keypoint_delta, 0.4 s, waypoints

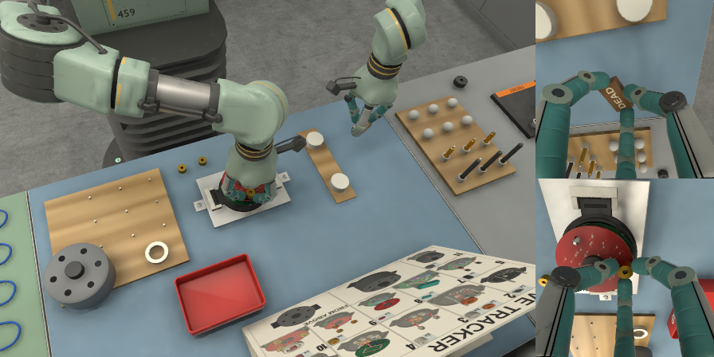R 19 659 360, 0 100 0, -9 0 -100, 17, tips 0 -16 147, 15 9 147, -14 8 147. L 255 640 538, 0 100 0, -70 1 72, 27, tips 0 7 146, 26 -12 148, -26 -11 148. Base. Camera 721, 7 86 51, 100 -8 0

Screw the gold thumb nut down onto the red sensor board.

R499500500513501477489501523t500504498i494497497m505497497 L500500500511500489489500511t500498499i479505492m522504492 B500500500
